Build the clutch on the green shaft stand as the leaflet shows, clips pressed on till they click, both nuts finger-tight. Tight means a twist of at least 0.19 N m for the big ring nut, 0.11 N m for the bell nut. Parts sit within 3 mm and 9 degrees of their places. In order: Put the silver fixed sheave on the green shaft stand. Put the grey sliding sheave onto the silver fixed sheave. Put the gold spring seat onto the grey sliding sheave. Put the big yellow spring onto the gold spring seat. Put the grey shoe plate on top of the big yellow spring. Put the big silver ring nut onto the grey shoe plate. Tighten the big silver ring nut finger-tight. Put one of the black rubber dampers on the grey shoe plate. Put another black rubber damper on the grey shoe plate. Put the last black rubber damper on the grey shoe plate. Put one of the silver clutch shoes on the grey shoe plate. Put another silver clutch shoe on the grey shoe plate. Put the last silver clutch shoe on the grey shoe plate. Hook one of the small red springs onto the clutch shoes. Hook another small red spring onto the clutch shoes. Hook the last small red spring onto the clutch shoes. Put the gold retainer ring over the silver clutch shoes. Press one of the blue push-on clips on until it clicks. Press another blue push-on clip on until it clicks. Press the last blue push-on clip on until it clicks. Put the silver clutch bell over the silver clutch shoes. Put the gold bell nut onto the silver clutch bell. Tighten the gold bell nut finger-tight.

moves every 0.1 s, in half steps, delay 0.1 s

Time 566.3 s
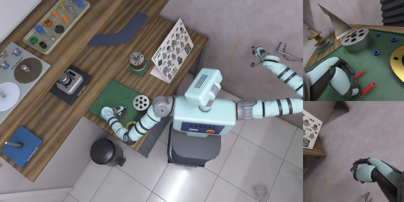C569 R647796436501597526503474597000t528565580i524592602m504534554e687760340 L419887371519596481449493414006t514474590i515447592m505463563e445824311

Lt500495500i500505500
Li501505500
Lt500497500i501505500
Lt500498500i500505500
Lt500501499i500501499m500500499
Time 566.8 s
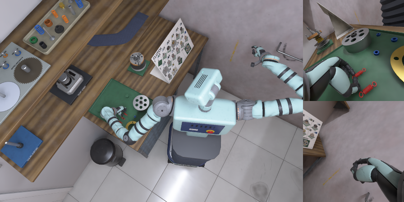C569 R647796436501597526503474597000t528565580i524592602m504534554e687760340 L419887371519596481449493414000t514470591i516452592m505463563e445824311

Lt500500499m500500498
Lm500500497
Lt500497499i500502500
Lm500500498
hold
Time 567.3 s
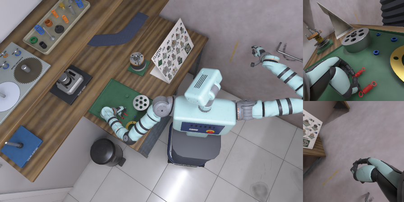C569 R647796436501597526503474597000t528565580i524592602m504534554e687760340 L419887371519596481449493414000t514470590i516453591m505463559e445824311

Lm500500499
Lt501499500
hold
hold
L500492500
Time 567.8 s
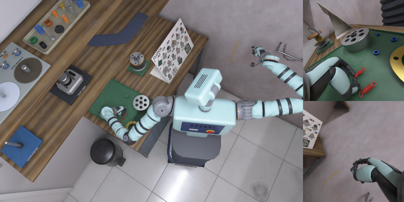C569 R647796436501597526503474597000t528565580i524592602m504534554e687760340 L419887371519596481449493414000t515470590i516454591m505463559e445824311

L502482499
L502472499
L500466500
L500476500
hold
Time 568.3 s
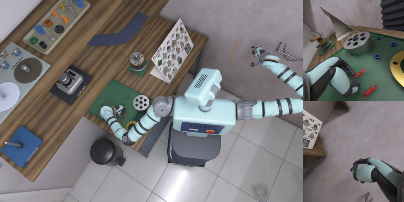C569 R647796436501597526503474597000t528565580i524592602m504534554e687760340 L419881371519596481449493414000t515470590i516454591m505463559e444821309

hold
hold
L507488524499492498500e499504506
L514478550499482498500e495506511
L520470573497476499500e489502517
L524464587496472501500t500497499e484500523
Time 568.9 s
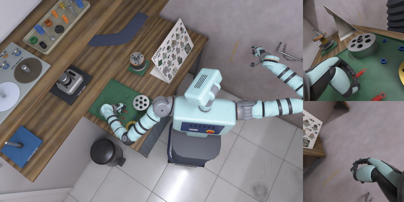C569 R647796436501597526503474597000t528565580i524592602m504534554e687760340 L421878378521596482457492410000t515470590i516454591m505463559e442821311

L526460593496472501500
L526462593497470499500
L526462593497470499500
L526462593498470501500
L525462592498470501500e474496551
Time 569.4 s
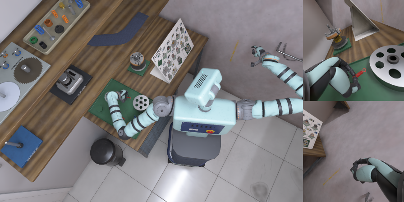C569 R647796436501597526503474597000t528565580i524592602m504534554e687760340 L429868404525595483483488402000t515470590i516454592m505463559e435819322

L525460592497470499500e474494558
L526460593497470499500
L526462593498468501500
L525462592498470501500
L525460592497470499500
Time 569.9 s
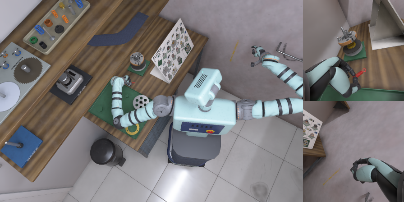C569 R647796436501597526503474597000t528565580i524592602m504534554e687760340 L435860427529595488508484402000t515470590i516454592m505463559e428816336

L526460593497470499500e486480587
L525460592498470501500
L527460590498470501500
L526462589498470501500
L522468584498472501500
